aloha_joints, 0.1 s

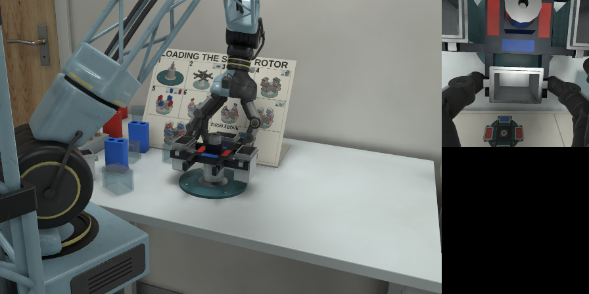R joints 22 35 44 103 -23 73 -80, 611 96 89, -31 -10 -95, -37 93 3, 79, tips 0 -52 176, 30 95 176, 0 50 178, -30 95 176. Torso joints 355. Base. Camera -278 -663 514, 70 61 -36, 67 -74 3
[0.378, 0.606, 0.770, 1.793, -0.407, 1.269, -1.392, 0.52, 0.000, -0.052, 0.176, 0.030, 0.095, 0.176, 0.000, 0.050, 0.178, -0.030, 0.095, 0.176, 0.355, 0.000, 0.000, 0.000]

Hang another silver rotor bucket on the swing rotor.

[0.377, 0.606, 0.770, 1.794, -0.407, 1.269, -1.392, 0.53, 0.000, -0.053, 0.176, 0.030, 0.095, 0.176, 0.000, 0.050, 0.178, -0.030, 0.095, 0.177, 0.355, 0.000, 0.000, 0.000]
